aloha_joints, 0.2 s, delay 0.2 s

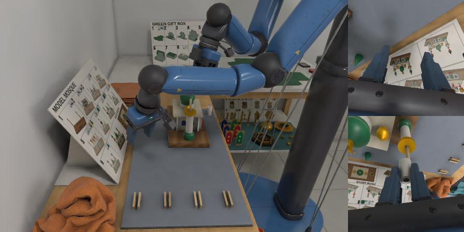R joints -45 17 105 -5 -103 14, 448 126 241, 29 16 -94, -49 87 0, 19. L joints 12 26 71 18 -86 -61, 629 259 125, 22 -26 -94, 76 64 0, 54. Torso joints 785. Base. Camera 556 904 574, -4 -86 -51, -100 4 2
[0.201, 0.446, 1.231, 0.307, -1.508, -1.065, 0.58, -0.789, 0.296, 1.839, -0.096, -1.804, 0.241, 0.21, 0.785, 0.000, 0.000, 0.000]

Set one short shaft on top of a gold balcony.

[0.201, 0.446, 1.230, 0.308, -1.509, -1.065, 0.58, -0.787, 0.332, 1.787, -0.087, -1.777, 0.235, 0.00, 0.785, 0.000, 0.000, 0.000]
